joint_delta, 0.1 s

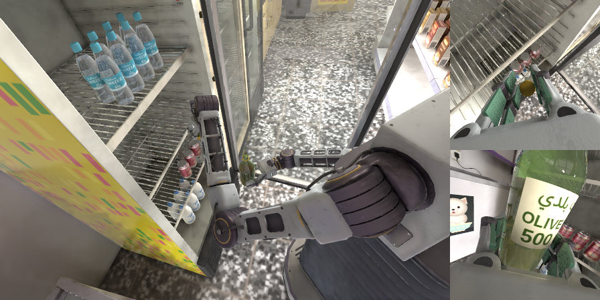R joints 20 -6 -46 54 114 -42 68, 493 274 838, 13 99 -8, 99 -13 0, 70. L joints 30 37 -14 102 26 -93 -147, 675 397 1077, 51 17 -84, 32 -95 0, 29. Torso joints 456. Camera -35 524 1731, 62 -21 -75, -46 -88 -14

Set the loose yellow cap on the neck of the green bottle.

R500501499502499501502488 L449514509578545502469490
